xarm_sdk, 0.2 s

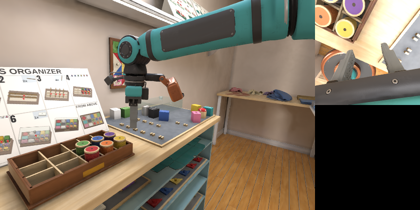R 583 -132 955, 1 1 -100, 36 -93 -1, 52. Camera 365 355 1136, 27 -94 -22, -96 -28 4
arm.set_servo_cartesian([583.5, -131.6, 955.5, -179.7, -0.4, 20.9])
arm.set_gripper_position(398)

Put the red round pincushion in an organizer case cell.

arm.set_servo_cartesian([555.9, -196.2, 957.4, -180.0, 0.0, 20.5])
